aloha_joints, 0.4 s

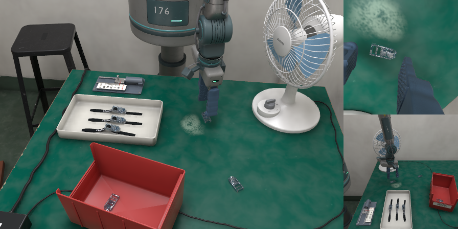R joints -20 60 112 0 14 -91, 441 148 811, -11 -4 -99, -93 -34 11, 58. Torso joints 330. Camera 1236 136 1451, -74 -8 -67, -11 99 0
[-0.345, 1.047, 1.958, 0.007, 0.245, -1.587, 0.64, 0.330]

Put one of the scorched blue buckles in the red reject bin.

[-0.346, 1.126, 1.916, 0.008, 0.208, -1.588, 0.64, 0.330]
